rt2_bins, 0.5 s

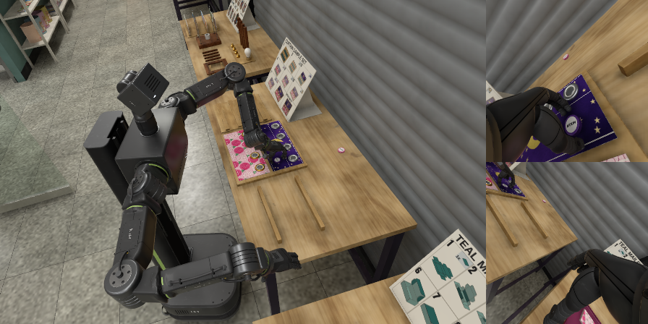R 470 -421 197, 0 0 -100, 82 57 0, 81, tips 13 -10 103, 18 89 104, 3 89 105, -11 90 102, -24 88 86. L 481 207 17, -1 6 -100, -88 -48 -2, 47, tips 13 -7 104, 20 -66 105, 6 -67 105, -8 -35 54, -18 -33 49. Base. Camera 499 -860 1065, -12 71 -70, 99 4 -13

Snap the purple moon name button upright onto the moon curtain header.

0 128 128 128 128 128 128 0 128 128 128 128 128 128 128 128 128 128 128 128 128 128 128 127 127 136 120 123 128 121 128 124 128 128 128 128 128 128 128 128 129 129 129 128 129 128 128 128
